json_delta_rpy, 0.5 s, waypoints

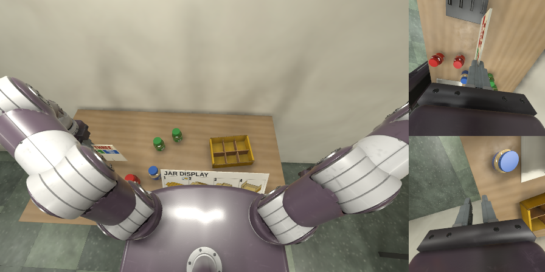R 207 -412 161, 0 0 -100, 16 99 0, 24. L 319 486 273, 1 1 -100, 100 1 1, 2. Base. Camera 8 2 905, 51 1 -86, 3 -100 0

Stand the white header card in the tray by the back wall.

{"right": {"position": {"x": 0.0, "y": -0.4, "z": -0.5}}, "left": {"position": {"x": 54.4, "y": -190.5, "z": 3.8}, "rotation": {"roll": -0.5, "pitch": 0.2, "yaw": 2.2}, "grip": 0.03}}
